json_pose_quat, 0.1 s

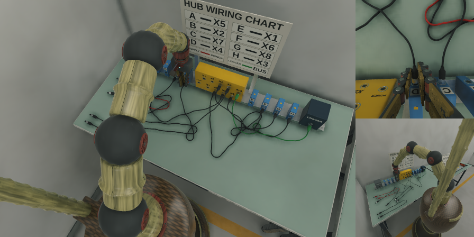R 689 169 919, -2 0 -100, 1 100 0, 14. Base. Camera 77 -203 1923, 37 27 -89, 44 -89 -9
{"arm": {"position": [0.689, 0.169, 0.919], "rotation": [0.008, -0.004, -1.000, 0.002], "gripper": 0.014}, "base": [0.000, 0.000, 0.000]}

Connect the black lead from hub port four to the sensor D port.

{"arm": {"position": [0.700, 0.169, 0.922], "rotation": [0.001, -0.004, -1.000, 0.002], "gripper": 0.008}}
